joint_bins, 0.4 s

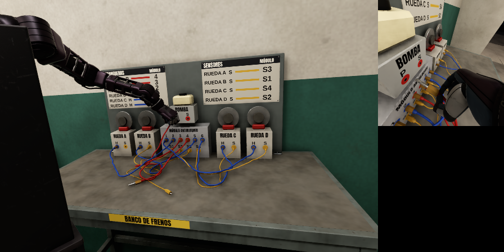R joints 69 36 124 95 -46 -40 7, 105 -657 204, 36 -31 -88, -85 -50 -17, 0, tips 14 30 90, 16 45 91, 5 38 53, -8 35 47, -18 34 43. Torso joints 935. Base. Camera -701 -34 423, 72 -66 -22, -68 -73 -7

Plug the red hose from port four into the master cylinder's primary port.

132 132 127 118 103 136 139 1 128 128 128 128 128 128 128 128 128 128 128 128 128 128 128 128 128 128 128
